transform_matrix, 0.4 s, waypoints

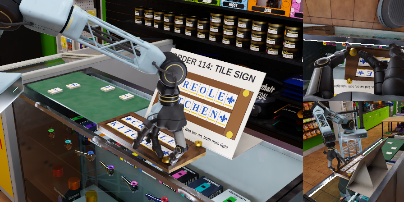R 779 -178 53, -1 1 -100, -77 64 2, 27, tips 0 -27 176, 30 106 171, 0 24 178, -30 106 171. Camera 817 -1239 678, -7 92 -39, 100 8 1
matrix: -0.642 -0.766 -0.014 0.779 -0.766 0.642 0.009 -0.178 0.002 0.016 -1.000 0.053; gripper: 0.027; thumb: 0.000 -0.027 0.176; index: 0.030 0.106 0.171; middle: 0.000 0.024 0.178; ring: -0.030 0.106 0.171

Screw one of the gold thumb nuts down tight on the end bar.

matrix: -0.467 -0.884 -0.016 0.780 -0.884 0.467 0.006 -0.178 0.002 0.017 -1.000 0.050; gripper: 0.019; thumb: 0.000 -0.021 0.176; index: 0.030 0.125 0.157; middle: 0.000 0.020 0.179; ring: -0.030 0.125 0.157
